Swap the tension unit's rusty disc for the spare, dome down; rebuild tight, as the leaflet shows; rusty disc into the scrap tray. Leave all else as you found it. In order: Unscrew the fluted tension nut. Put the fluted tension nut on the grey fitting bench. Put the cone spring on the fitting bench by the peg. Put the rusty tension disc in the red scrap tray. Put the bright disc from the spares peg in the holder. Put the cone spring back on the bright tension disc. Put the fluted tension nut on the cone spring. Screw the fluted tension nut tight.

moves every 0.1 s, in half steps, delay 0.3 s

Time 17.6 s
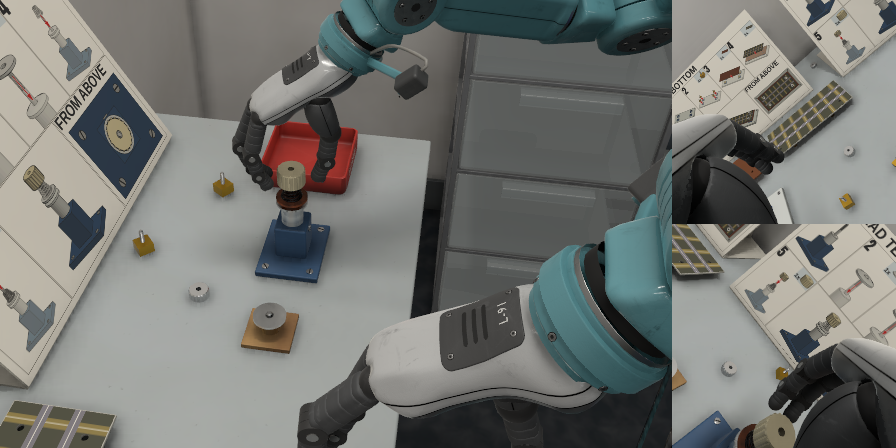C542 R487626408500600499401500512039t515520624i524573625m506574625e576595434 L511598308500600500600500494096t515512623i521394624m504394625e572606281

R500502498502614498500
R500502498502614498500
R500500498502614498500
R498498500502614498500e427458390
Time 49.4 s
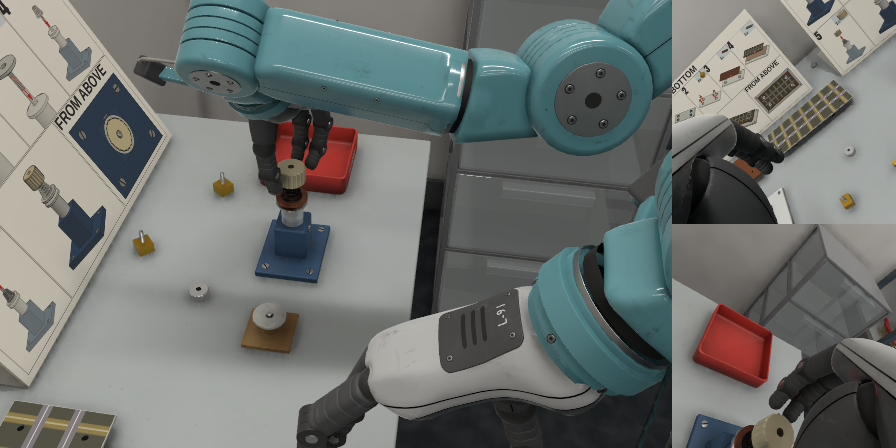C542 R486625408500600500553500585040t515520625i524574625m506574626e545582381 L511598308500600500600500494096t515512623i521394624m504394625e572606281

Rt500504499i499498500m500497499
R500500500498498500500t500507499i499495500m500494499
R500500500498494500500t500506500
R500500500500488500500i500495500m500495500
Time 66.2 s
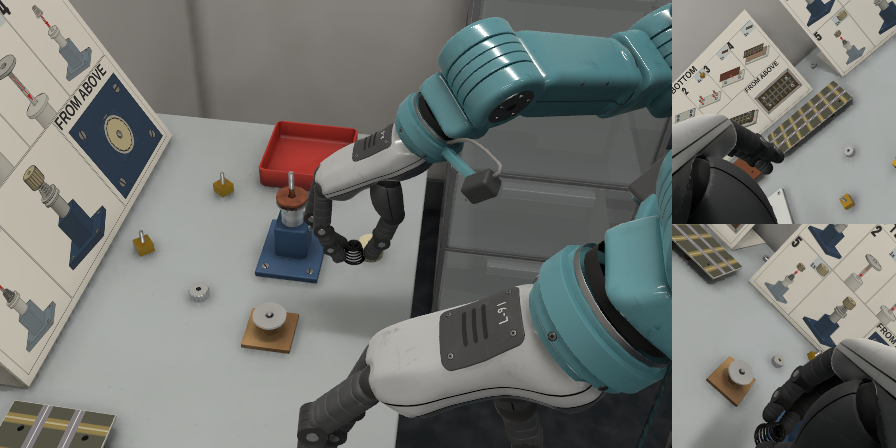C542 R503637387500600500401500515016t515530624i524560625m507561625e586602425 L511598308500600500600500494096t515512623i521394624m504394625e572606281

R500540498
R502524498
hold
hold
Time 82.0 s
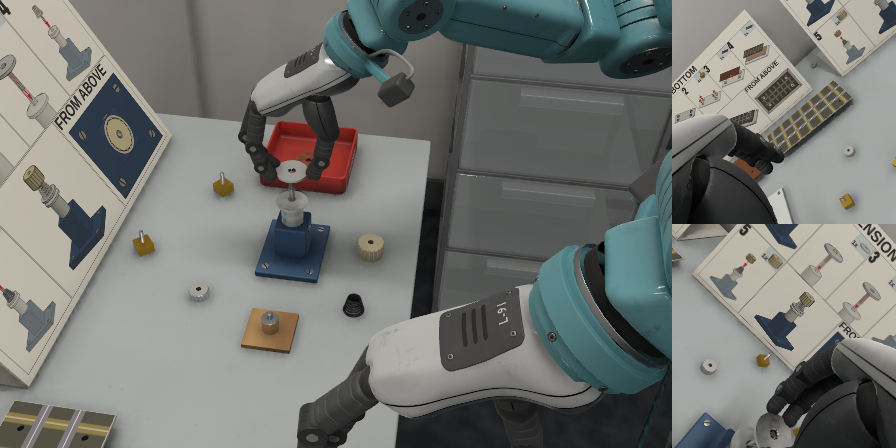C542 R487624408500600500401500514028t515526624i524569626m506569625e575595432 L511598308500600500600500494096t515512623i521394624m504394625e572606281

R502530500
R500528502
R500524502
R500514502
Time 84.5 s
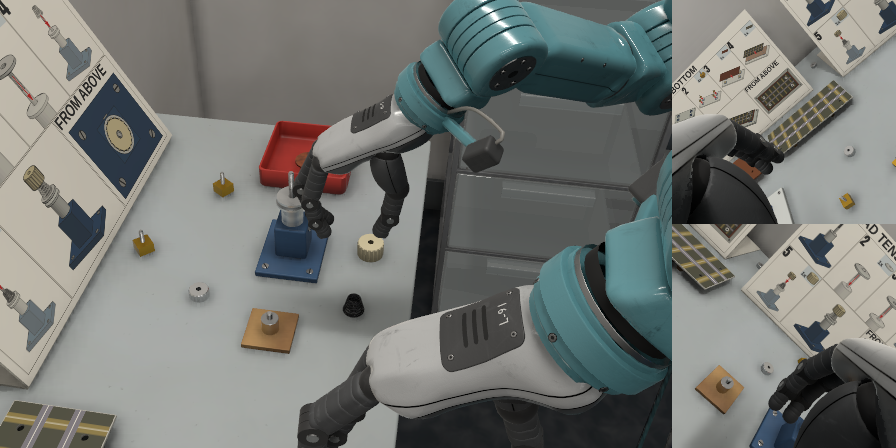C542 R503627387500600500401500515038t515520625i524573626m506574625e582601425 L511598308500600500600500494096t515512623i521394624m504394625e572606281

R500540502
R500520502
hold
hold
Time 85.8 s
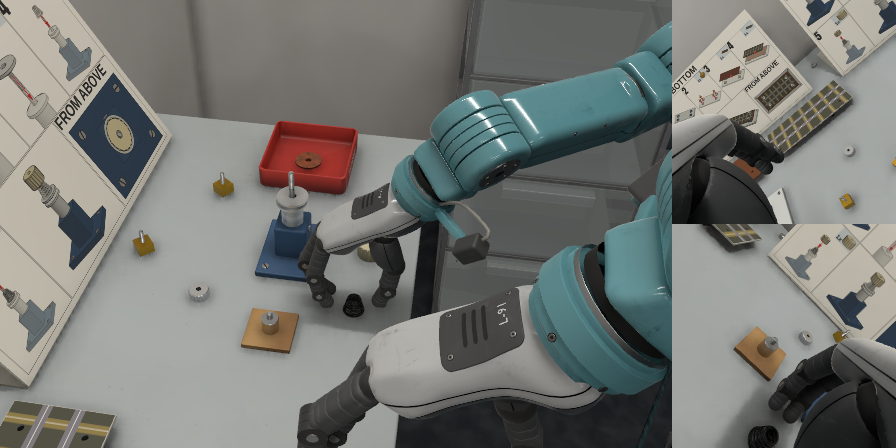C542 R503651387500600500401500515038t515520625i524573626m506574625e589604423 L511598308500600500600500494096t515512623i521394624m504394625e572606281

R500500500
Rt500504500i500496500m500497500
R500498502t500510500i500491500m500491500
R498498502t500504500i500496500m500496500
Rt501504499i500498499m500498499
Rt500502500i500497500m500497500
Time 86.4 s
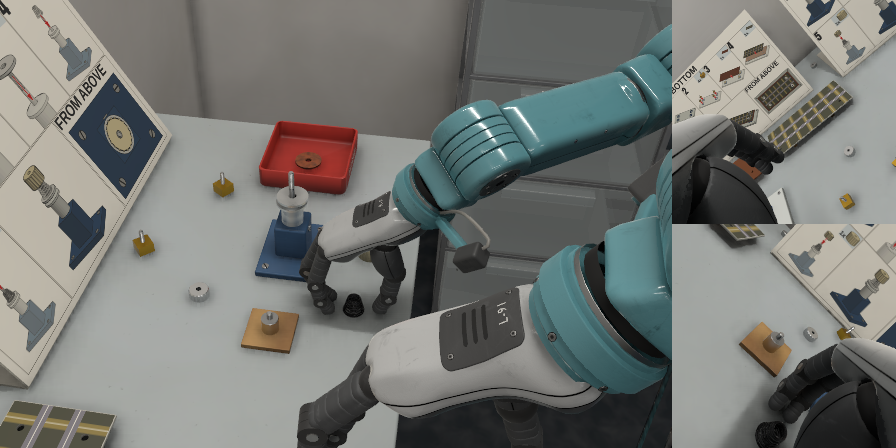C542 R503651387500600500401500515037t515521625i524572626m506573625e589604423 L511598308500600500600500494096t515512623i521394624m504394625e572606281

Rt500504500i500495500m500495500
hold
Rt500501500i500499500m500499500
Rt500503499i500498499m500499499
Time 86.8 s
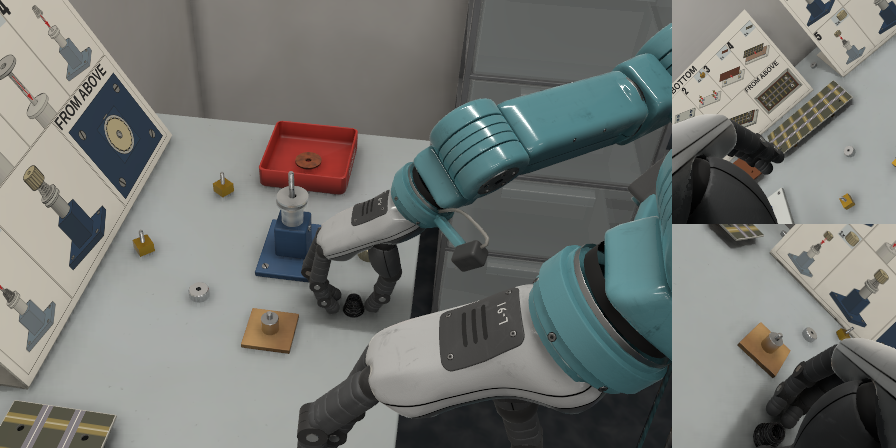C542 R503651387500600500401500515025t515528624i524567625m506567625e589604423 L511598308500600500600500494096t515512623i521394624m504394625e572606281

Rt500501500i500499500
Rt500503500i500498500m500499500
Rm500499500
Rt500503499
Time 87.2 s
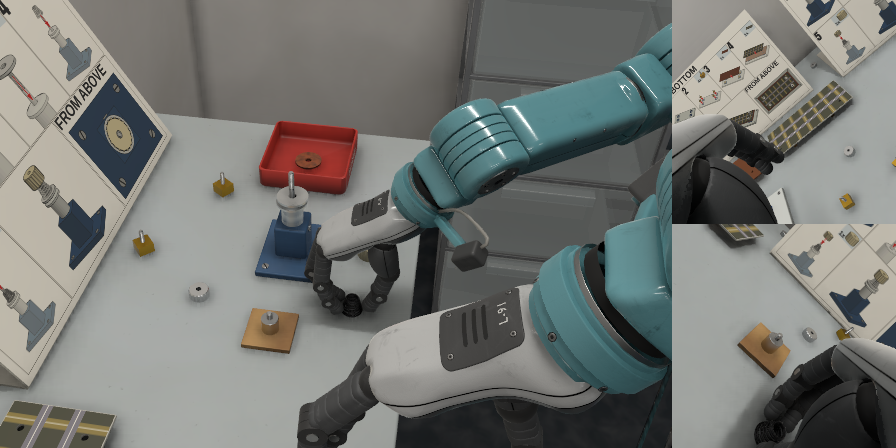C542 R503651387500600500401500515018t515531624i524563625m506563625e589604423 L511598308500600500600500494096t515512623i521394624m504394625e572606281

R500498500i499497499m500498500
R500494500
R502484502
R500466500i500498500
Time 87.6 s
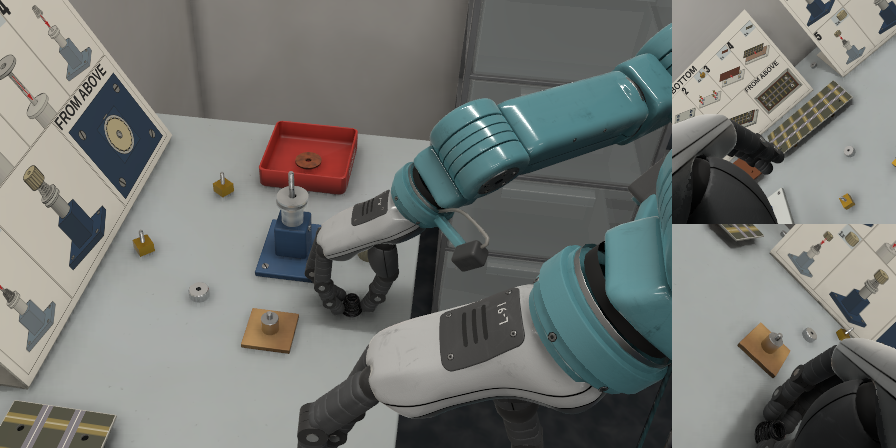C542 R503651387500600500401500515016t515532624i524562626m506563625e589604423 L511598308500600500600500494096t515512623i521394624m504394625e572606281

R500448498t501503500
R498426498
R496410499
R495400503
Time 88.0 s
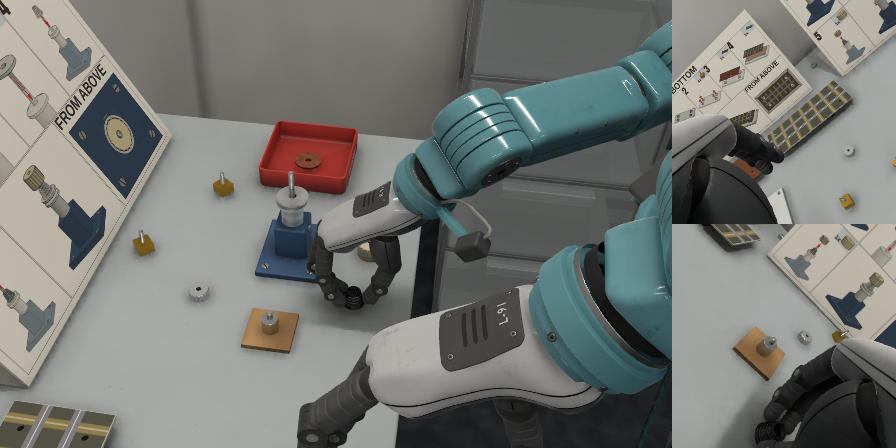C542 R503647387500600500401500514015t515531624i524561625m506562625e589603424 L511598308500600500600500494096t515512623i521394624m504394625e572606281

R494402511t500503499
R479416527t500502499
R464434547
R450460567
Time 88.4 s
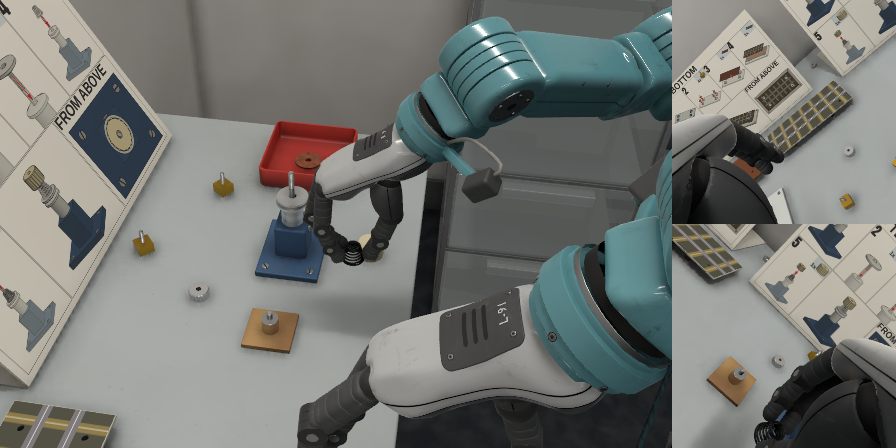C542 R503629387500600500401500515015t515532625i524561626m506562625e584602425 L511598308500600500600500494096t515512623i521394624m504394625e572606281

R442484577t500503499e473470538
R447504570t500504499
R458516556
R477526530
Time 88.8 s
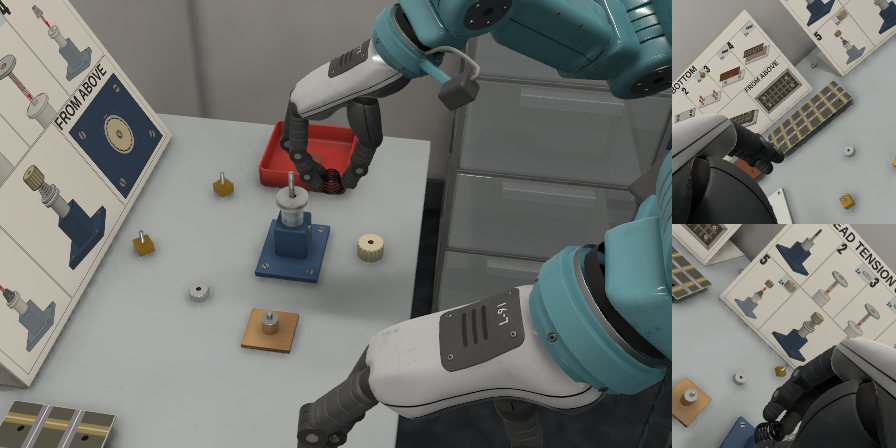C542 R496615396500600500401500515015t515531624i524561626m506562625e575597429 L511598308500600500600500494096t515512623i521394624m504394625e572606281

R492528511
R500518502
R502506500
hold
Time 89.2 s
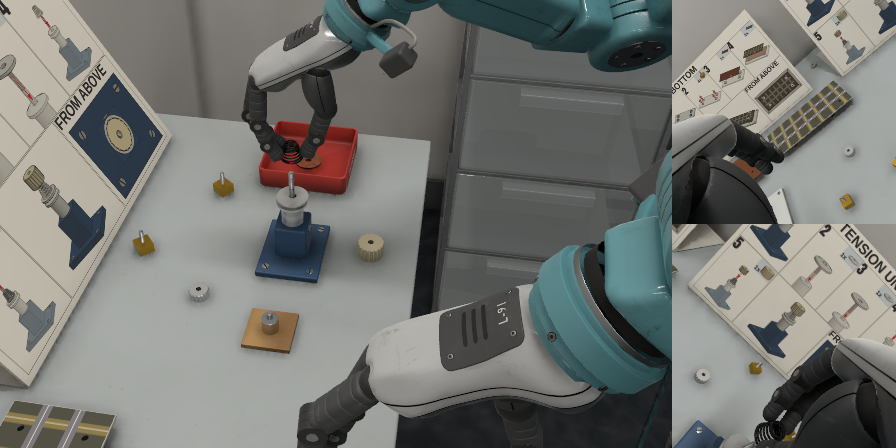C542 R487618408500600500401500514015t515532624i524561626m506562625e574594433 L511598308500600500600500494096t515512623i521394624m504394625e572606281

hold
R498514500
R498528502
R498534500
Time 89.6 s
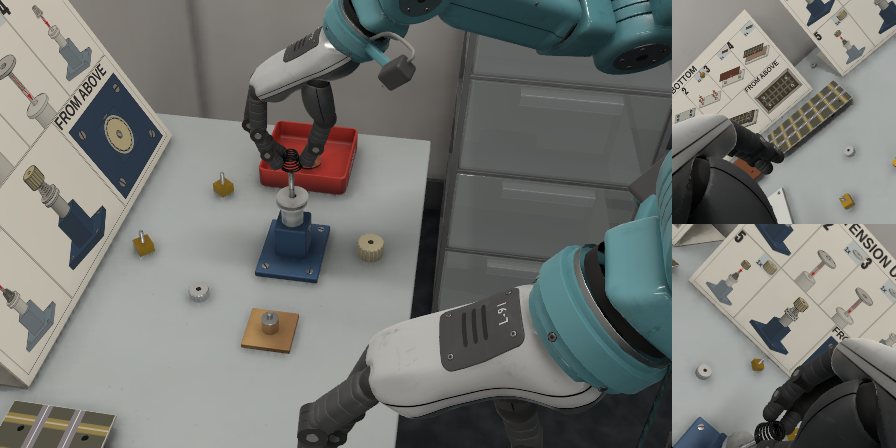C542 R487620408500600500401500515015t515532624i524561626m506562625e574594433 L511598308500600500600500494096t515512623i521394624m504394625e572606281

R500534500
R500532500
R500528500
R500516500
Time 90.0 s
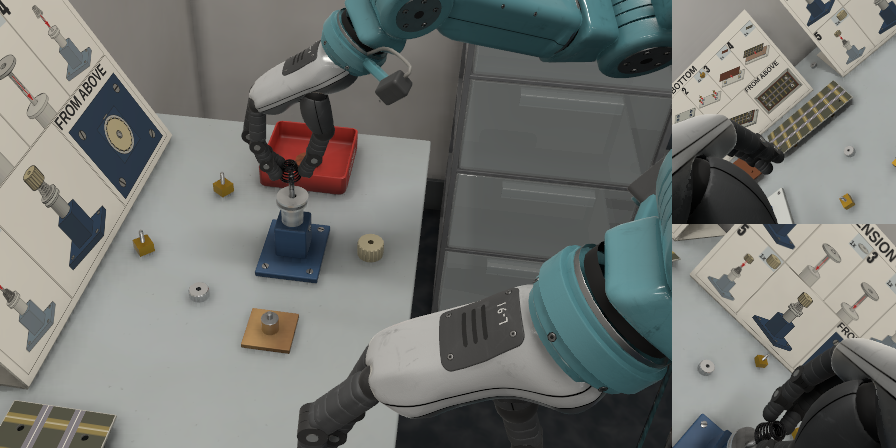C542 R486625408500600500401500515015t515532624i524561626m506562625e576596432 L511598308500600500600500494096t515512623i521394624m504394625e572606281

hold
hold
R500502500t500502500
R500504500t500501500i500499500
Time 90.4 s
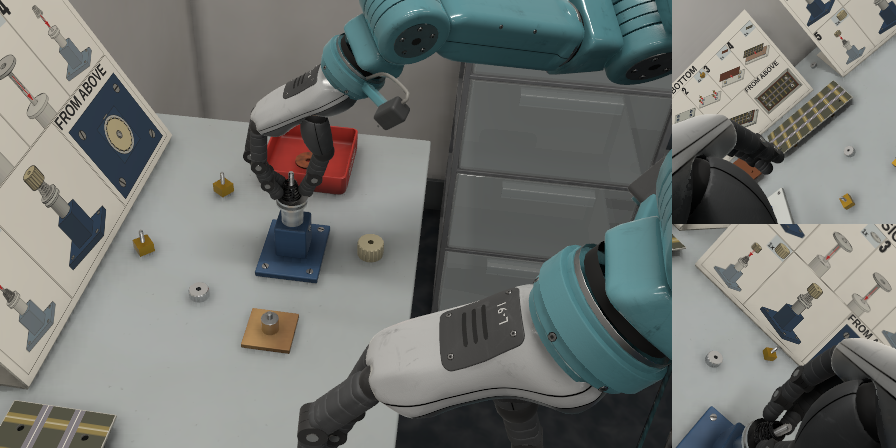C542 R487630408500600500401500515015t515532624i524561626m506562625e577596432 L511598308500600500600500494096t515512623i521394624m504394625e572606281

R500502500t500499500i500501500m500501500
R502496500i500502500m500502500
R500484498500492500500t500498500i500503500m500503500
R500470498500482500500t500497500i500503500m500503500
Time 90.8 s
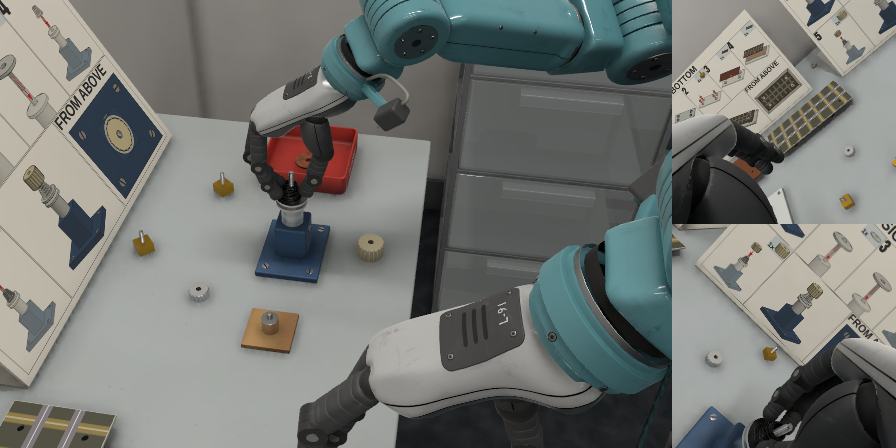C542 R486630408500600500401500515016t515531624i524561626m506562625e577596431 L511598308500600500600500494096t515512623i521394624m504394625e572606281

R500456502500474500500t500493500i500508500m500507500
R504448503500468500500t500488500i500512500m500511500
R514454502500466500500m500510500
R528466501500466500500
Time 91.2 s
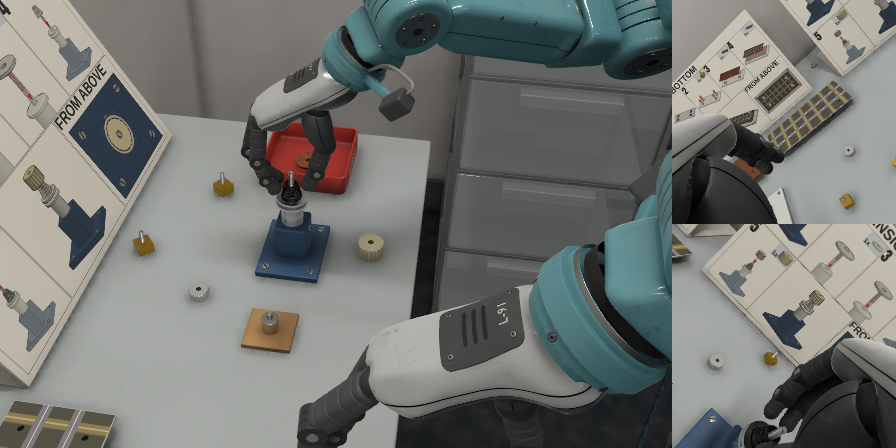C542 R487626408500600500400500506022t515528624i524565626m506565625e576594435 L511598308500600500600500494096t515512623i521394624m504394625e572606281

R545482500498466500500
R555496499498466500500
R559504500500466500500
R557508500500466500500
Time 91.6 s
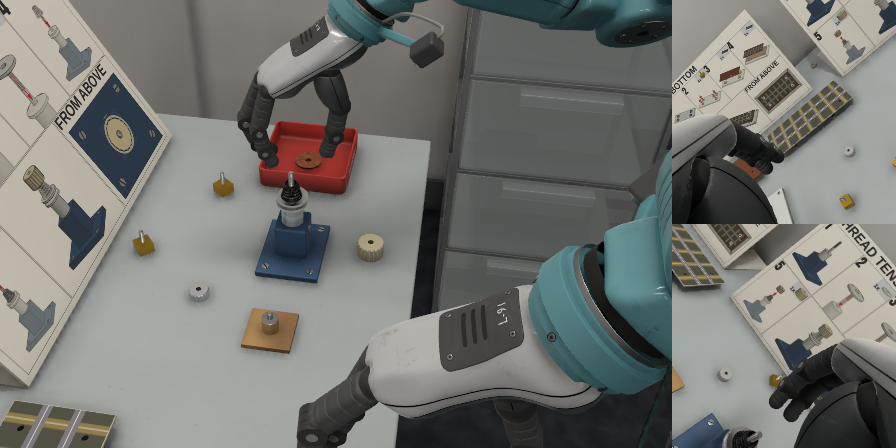C542 R490618408500600501401500484043t515518624i524576626m506576625e577590441 L511598308500600500600500494096t515512623i521394624m504394625e572606281

R551518501498466498500
R540528501498466498500
R527536498500466500500
R516544499500466500500
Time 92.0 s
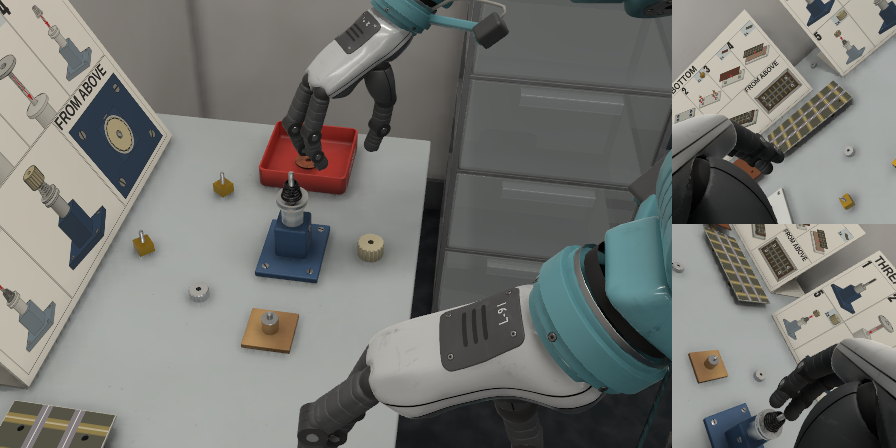C542 R502618408499600500408499460044t515517624i524576626m506576625e587586449 L511598308500600500600500494096t515512623i521394624m504394625e572606281

R508554499500464500500
R504560503500466500500
R502562500500468500500
R504558499500468500500
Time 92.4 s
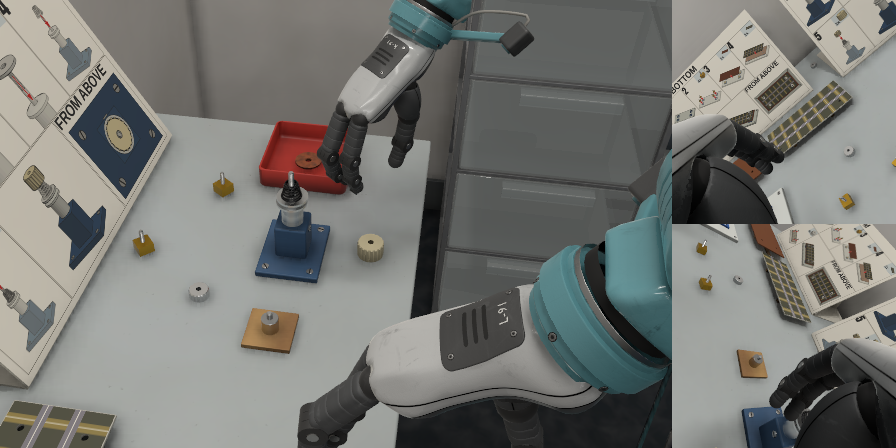C542 R508625408500600500422500438044t515517624i524576626m506576625e591584453 L511598308500600500600500494096t515512623i521394624m504394625e572606281

R502542500500474500500
R498526500500484500500
R498512500500492500500
R500504500
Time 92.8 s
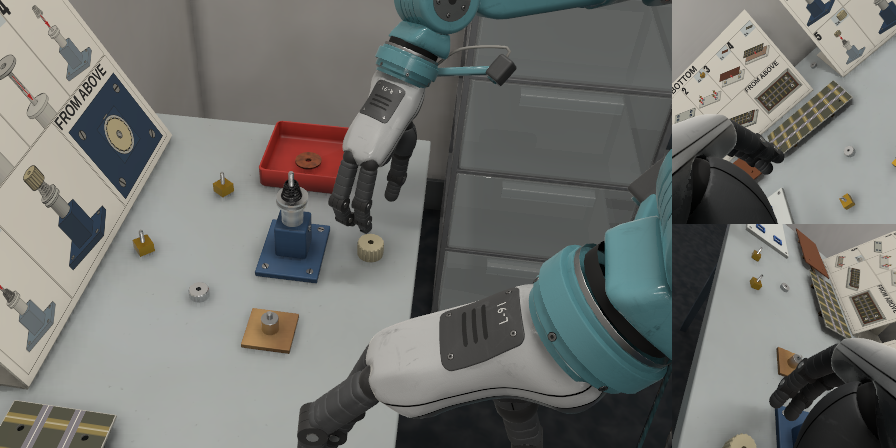C542 R509638408500600500439500420044t515517624i524576626m506576625e589585451 L511598308500600500600500494096t515512623i521394624m504394625e572606281

hold
hold
R498522502
R496544501
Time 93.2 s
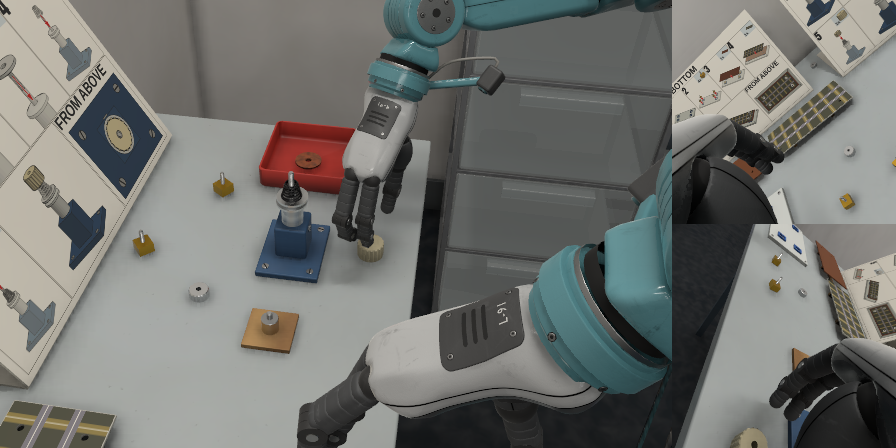C542 R509642408500600500446500416044t515517624i524576626m506576625e587586450 L511598308500600500600500494096t515512623i521394624m504394625e572606281

R496546501
R496536501
R498520502
hold
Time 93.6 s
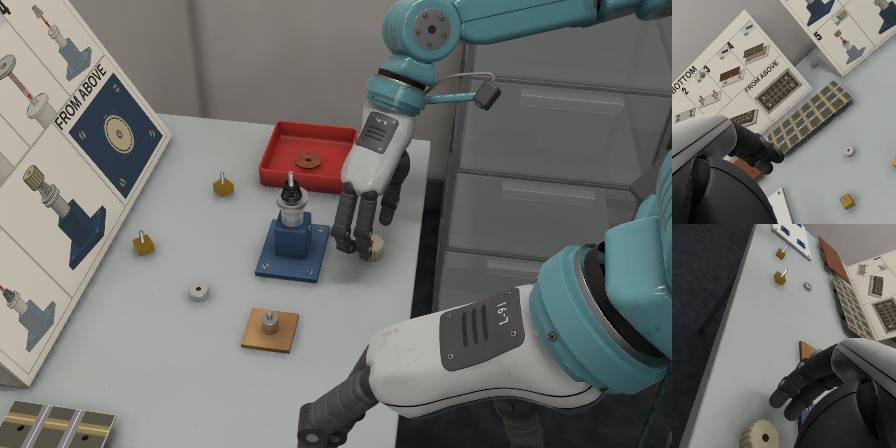C542 R508649409500600500446500416044t515517624i524576626m506576625e587588448 L511598308500600500600500494096t515512623i521394624m504394625e572606281

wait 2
R500500498t500506500i500494500m500495500
hold
Ri500493499m500495500
R500500498t500504500i500493499m500495500
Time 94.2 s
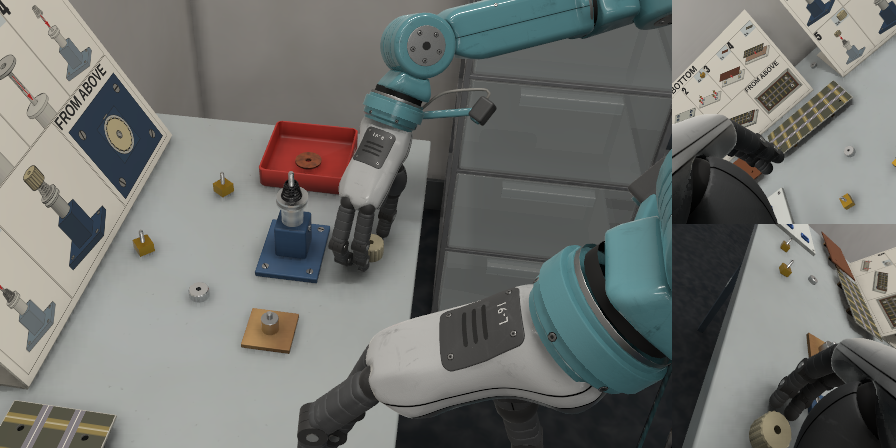C542 R508651409500600500446500416044t515518624i524576626m506576625e586589447 L511598308500600500600500494096t515512623i521394624m504394625e572606281

Rt500504500m500495500
Rt500504500i500496500m500495500
Rt500501500i500499500m500495500
Rt500499500i499501500m500495500
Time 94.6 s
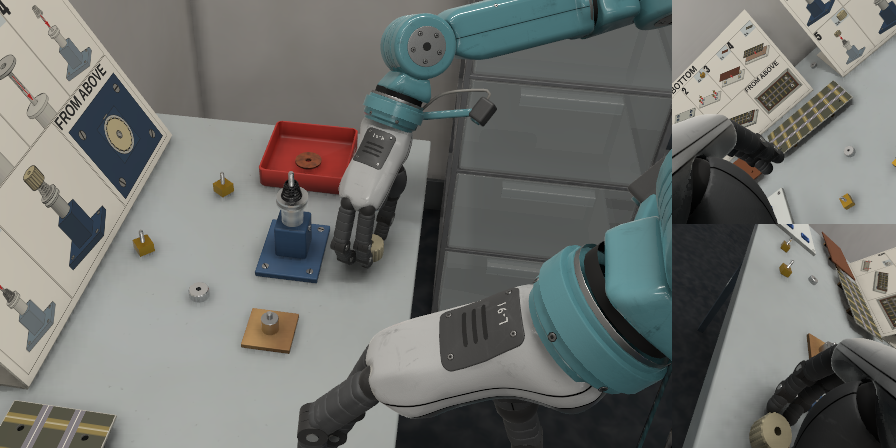C542 R508651408500600500446500416031t515523624i524568625m506570625e586589446 L511598308500600500600500494096t515512623i521394624m504394625e572606281

Rt501503500i499499500m500499500
Rt501509498i499497500m500499499
Rt501511497i500496499m500499498
Rt500508498i500497499
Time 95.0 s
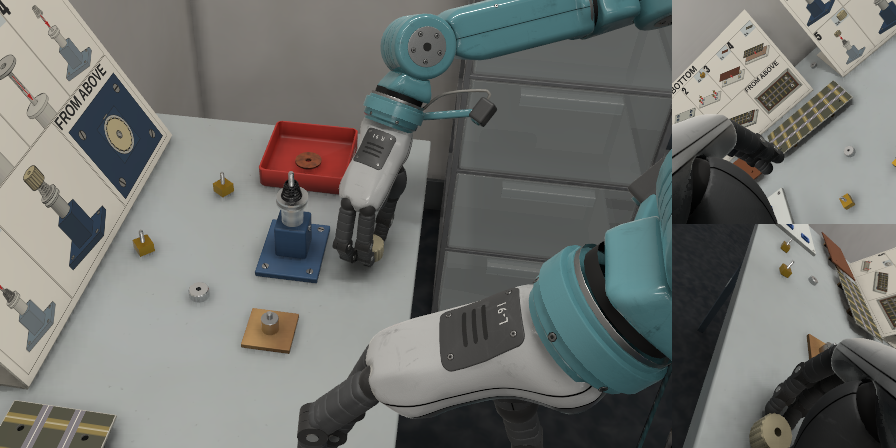C542 R508651408500600500446500416026t515524625i524566625m506565626e586589446 L511598308500600500600500494096t515512623i521394624m504394625e572606281

Ri499496499m500496499
Rt500507499i499495499
hold
R500496500t501508499
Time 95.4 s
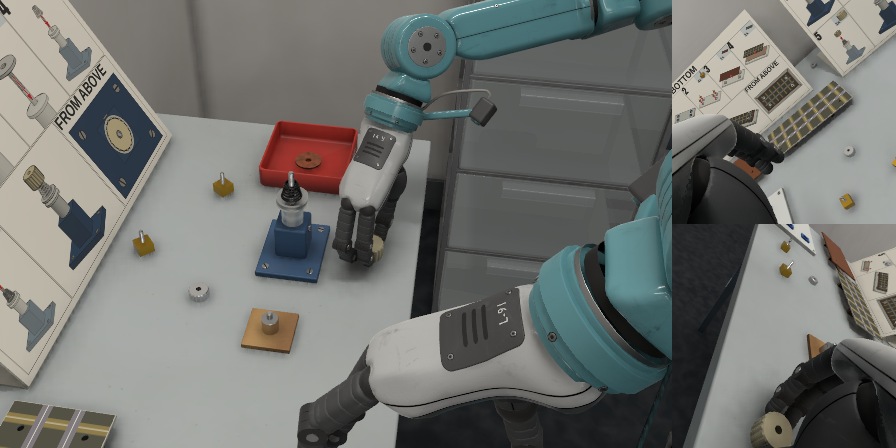C542 R508651408500600500446500416024t515527624i524566625m506566625e586589446 L511598308500600500600500494096t515512623i521394624m504394625e572606281

R500490500t501509498
R502480500500496500500m500496498
R502470500500486500500
R502456500500476500500t501509498
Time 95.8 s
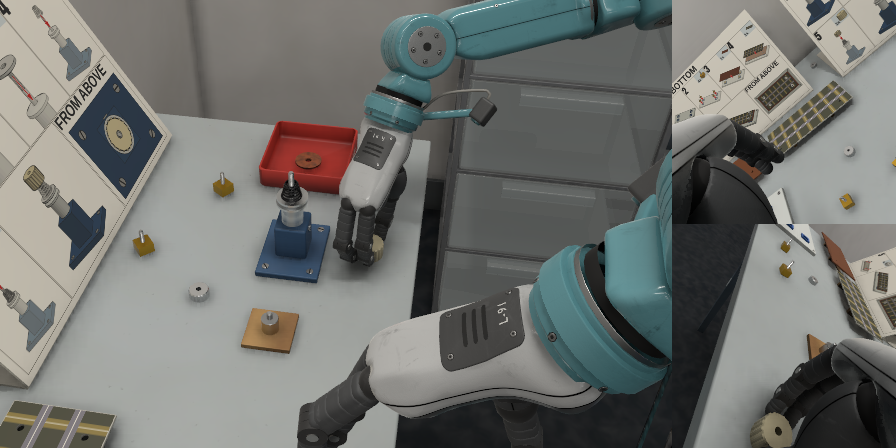C542 R508651408500600500446500416024t515526624i524565625m506565625e586589446 L511598308500600500600500494096t515512623i521394624m504394625e572606281

R502446498500468500500
R500440498500464500500t501510498
R500438500500462498500t501511497i499494498m500495498
R500438500500462498500
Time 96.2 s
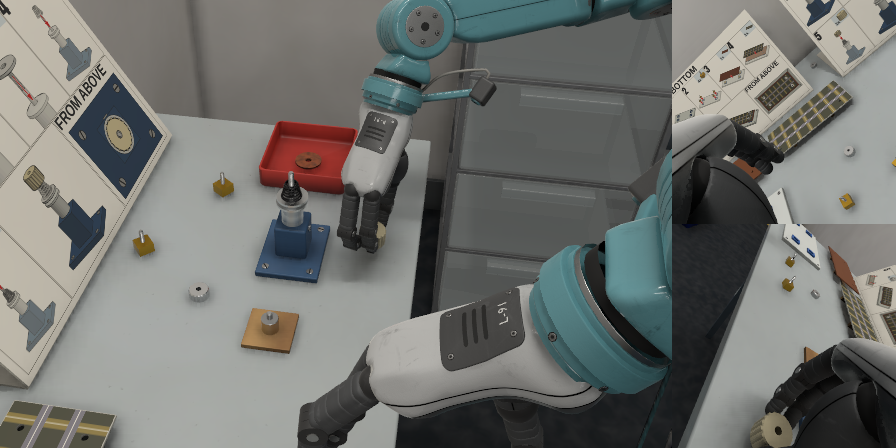C542 R508643408499600500457500410024t515527624i524565625m506565625e584585449 L511598308500600500600500494096t515512623i521394624m504394625e572606281

R500440500500464500500
R498446500500464500500i499495499
R494454501500462498500
R486460502500462498500
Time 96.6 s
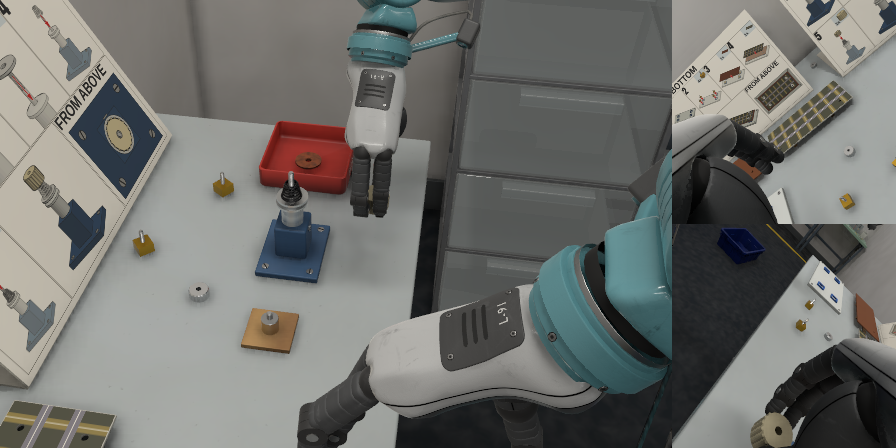C542 R509631408500600500480500402023t515527624i524565625m506565625e578581451 L511598308500600500600500494096t515512623i521394624m504394625e572606281

R476462500500464500500
R464468498500464500500
R449476499500464500500
R441486500500462498500
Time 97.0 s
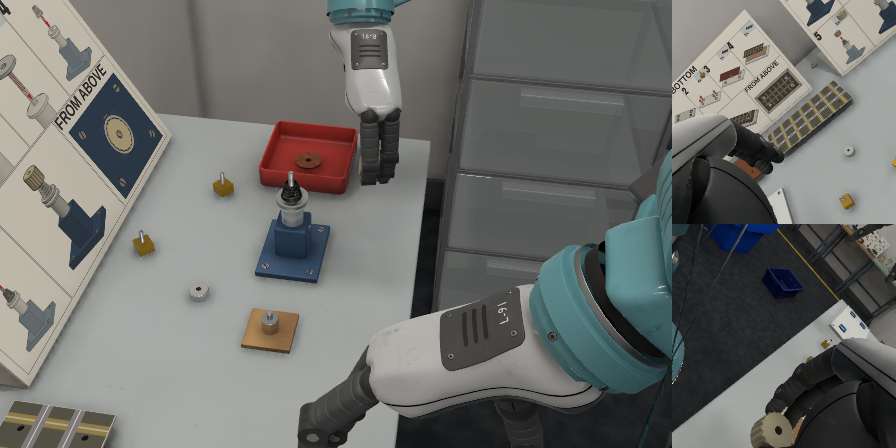C542 R507621408500600500507500400023t515527624i524565625m506565625e570578450 L511598308500600500600500494096t515512623i521394624m504394625e572606281

R441494500500462500500
R445502499502466500500
R455510500502472500500
R467518501502482500500
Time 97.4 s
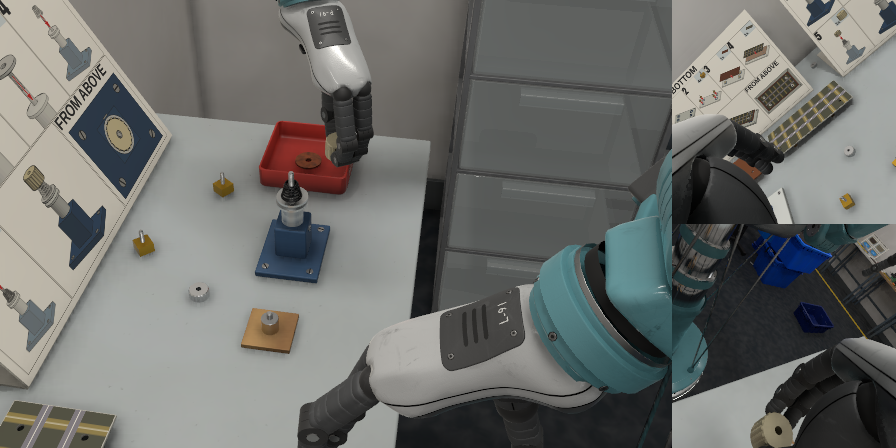C542 R496616408500600499538499407023t515527624i524565625m506565625e550571438 L511598308500600500600500494096t515512623i521394624m504394625e572606281

R482526501502492502500
R491524503
R496512501
hold
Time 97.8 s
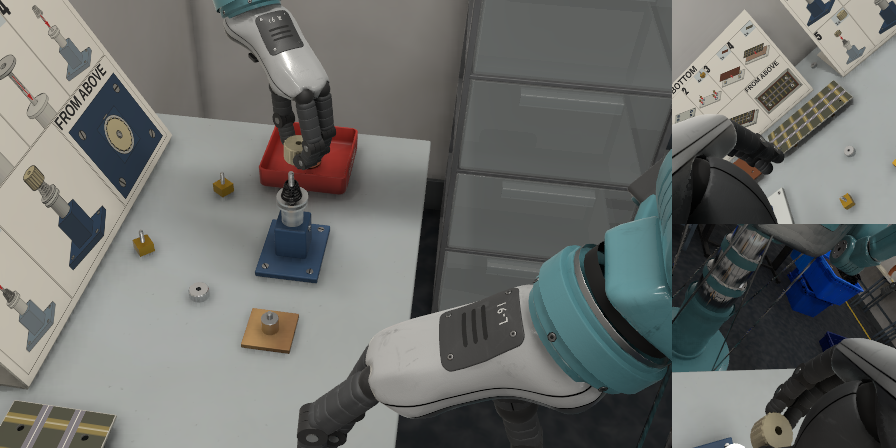C542 R488618408501600500553499415023t515527624i524565625m506565625e540565429 L511598308500600500600500494096t515512623i521394624m504394625e572606281

hold
hold
R500502500
R500504500
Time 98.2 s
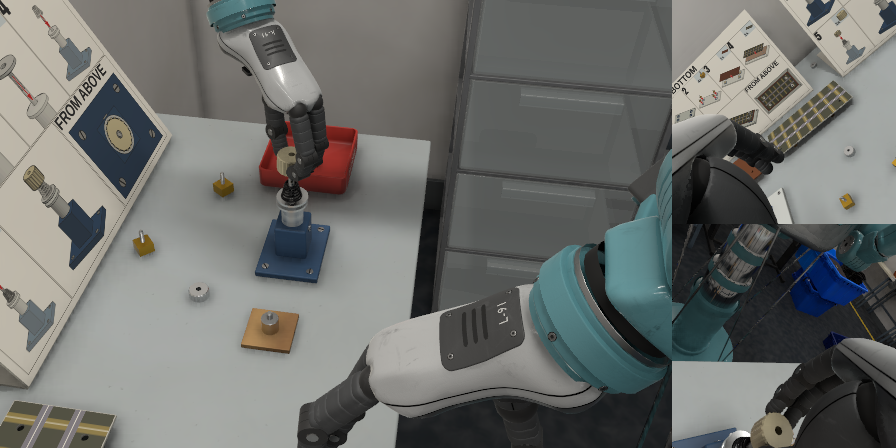C542 R486621408500600500554500416023t515527624i524565625m506565625e539565427 L511598308500600500600500494096t515512623i521394624m504394625e572606281

R500508500
R498510500
R498512500
R500512500
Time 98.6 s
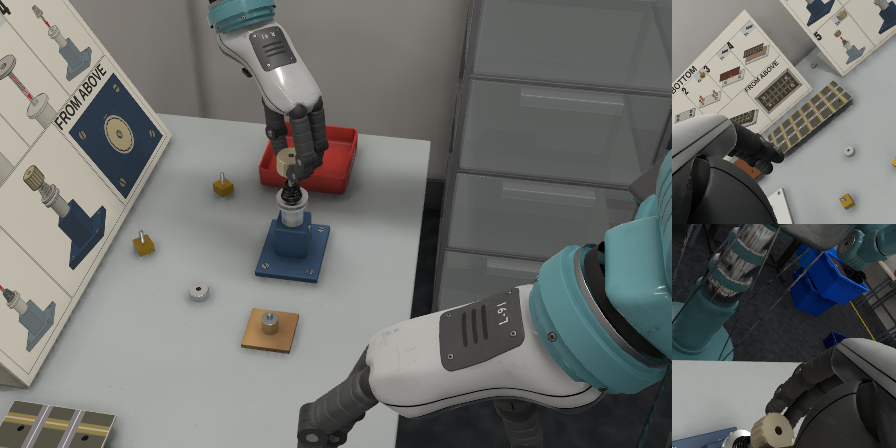C542 R486621408500600500554500416023t515527624i524565625m506565625e539565427 L511598308500600500600500494096t515512623i521394624m504394625e572606281

R500514500
R500510498t502511498i499494498m500495499
R500504498
R502502498
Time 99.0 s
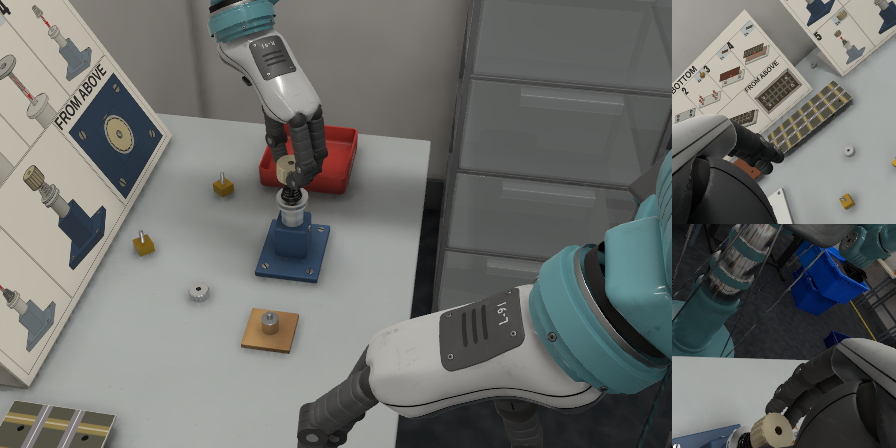C542 R486624408500600500554500416023t515527624i524565625m506565625e539565426 L511598308500600500600500494096t515512623i521394624m504394625e572606281

hold
R500502498
hold
Rt502514497
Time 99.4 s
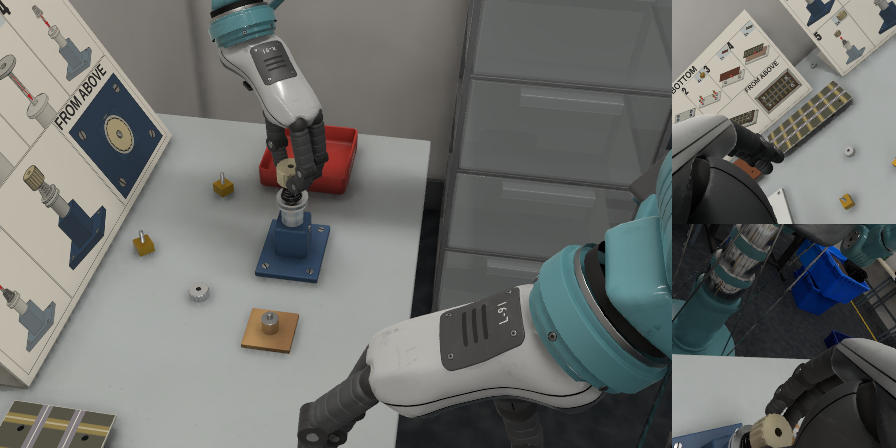C542 R486625408500600500554500416023t515526625i523564625m506564625e539566426 L511598308500600500600500494096t515512623i521394624m504394625e572606281

R500502498500510498500t502516495i499494498
R500502498500526498500m499495498
R500504498500558500500
R500504498500592502500t502516496
R500502500498610502500
R500502500498614500500
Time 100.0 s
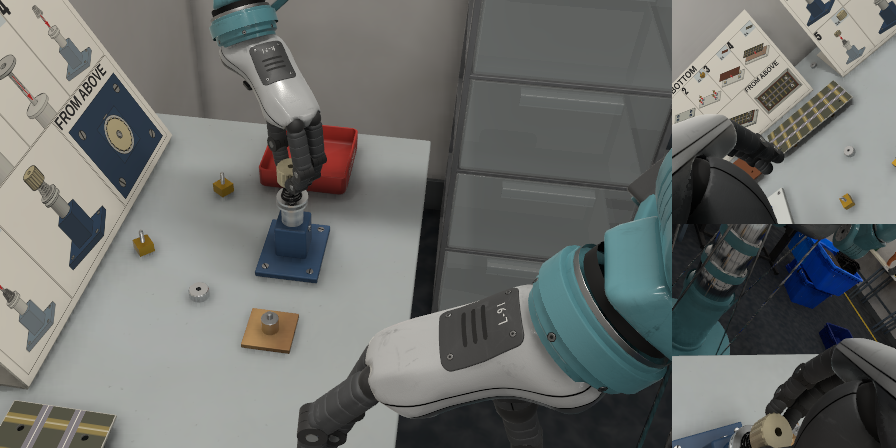C542 R486625408500600501542501409023t515526624i523564625m506564625e543570430 L511598308500600500600500494096t515512623i521394624m504394625e572606281

R500504500498614500500
R500504498500614502500
R500502498500612502500
R500502498498610502500
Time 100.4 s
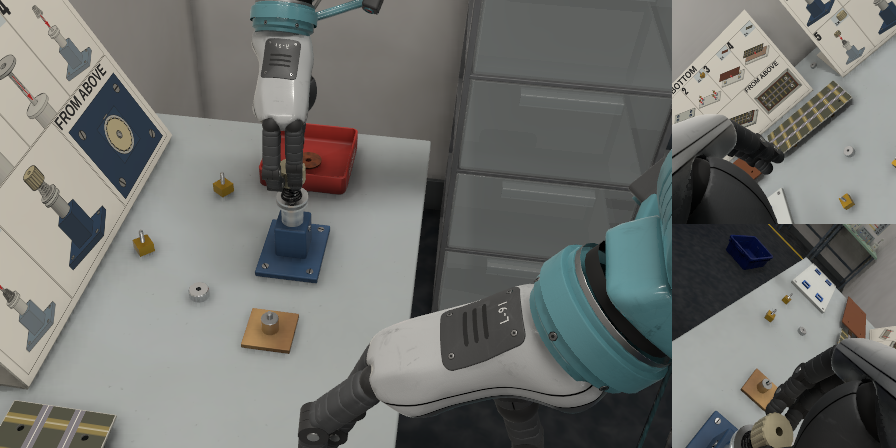C542 R486625408501600501465501406023t515527624i523564624m505564625e563580443 L511598308500600500600500494096t515512623i521394624m504394625e572606281

R500504498498612502500
R498504498500614502500
R498502498500614502500
R500502500500614502500
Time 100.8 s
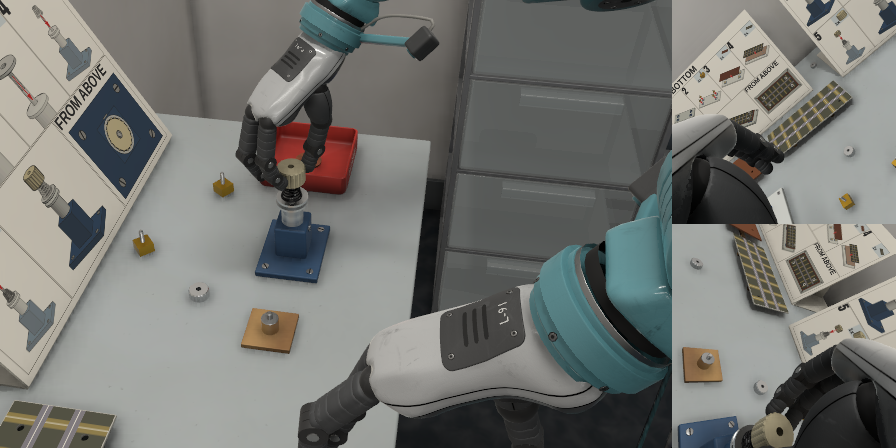C542 R487625408501600500408501461022t514527624i523564625m505564625e574587443 L511598308500600500600500494096t515512623i521394624m504394625e572606281

R500502500500614500500
R498502500502616500500
R498502498502616500500
R500502498502614500500e435490404
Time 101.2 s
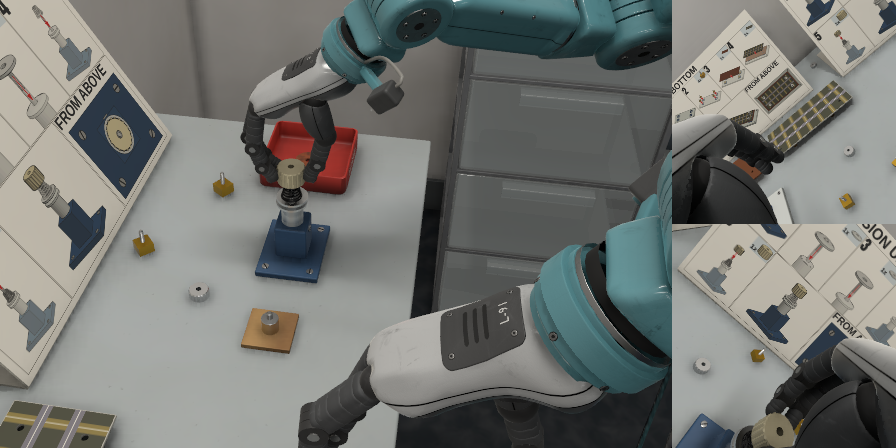C542 R487625408500600499405500532022t514527624i523564625m505565625e573595432 L511598308500600500600500494096t515512623i521394624m504394625e572606281

R500502500502612500500
R498500502502608500500e440470378
R498500502500608500500e439454358
R500502502500610498500e430426376
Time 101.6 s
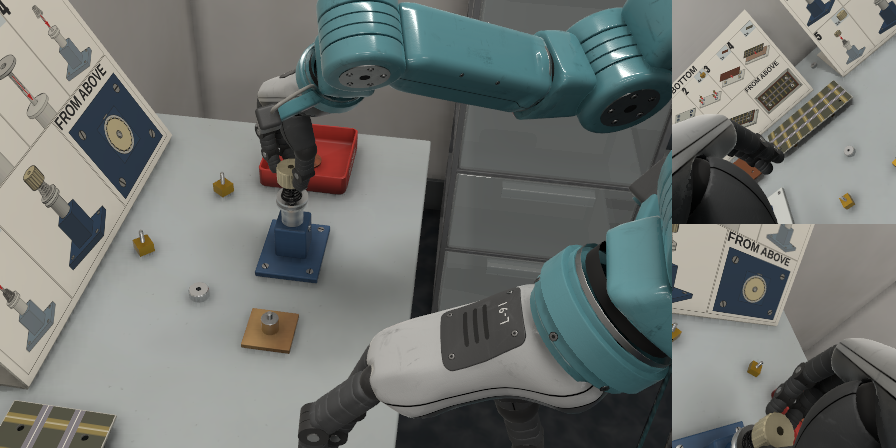C542 R486625408499600499460501592022t514528624i524565625m505565625e562597410 L511598308500600500600500494096t515512623i521394624m504394625e572606281

R502502498502582498500e441430427
R501502496504538499500
hold
R500502498
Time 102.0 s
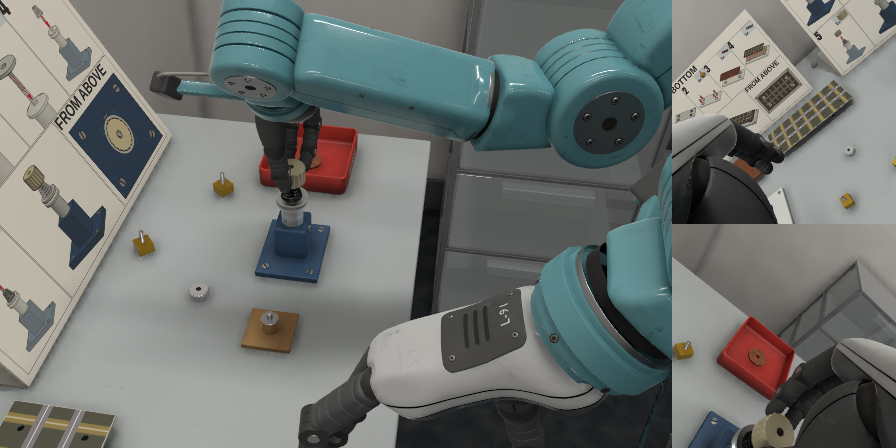C542 R486625408500600499546501589022t514528624i523564625m505565625e546584382 L511598308500600500600500494096t515512623i521394624m504394625e572606281

Rt503513496
Rt501506498i499496499m500497499
R502500498498498500500t500499500i500499500m500499500
R500500498498490500500i500501500m500501500
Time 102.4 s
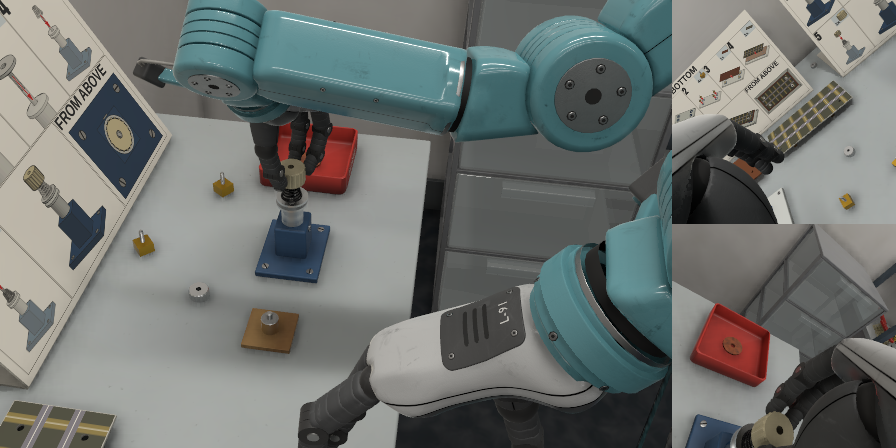C542 R486625408500600501553500584022t515528624i524565625m505565625e545582382 L511598308500600500600500494096t515512623i521394624m504394625e572606281

R500500498500482500500t499498500i500501500m500502500
R500498500500456500500t499498500i500502500m500502500e534542526
R500498502500420500500t499497500i500503500m500503500e558568567
R500500502500394500500t500494500i500506500m500507500e570570601
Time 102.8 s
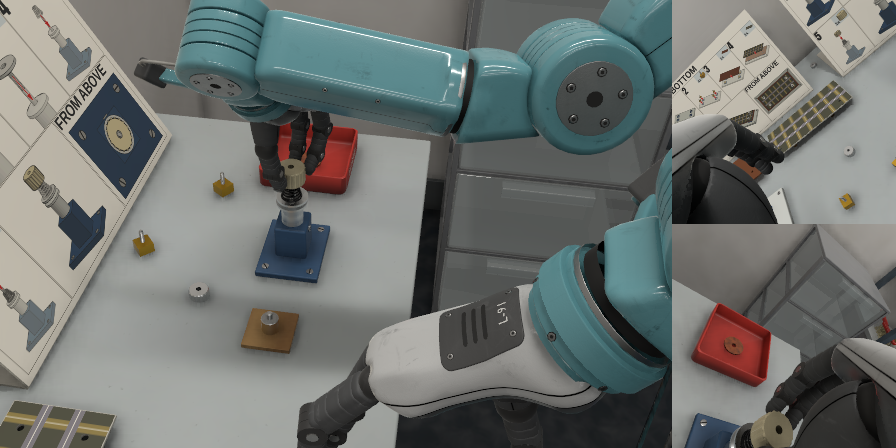C542 R486625408500600500551500586025t515526624i524566625m505566625e546583381 L511598308500600500600500494096t515512623i521394624m504394625e572606281

R502502498500386500500i500505500m501506500e573556606
R502502498500386500500
R500500498498386500500e564524598
R498498500498386500500
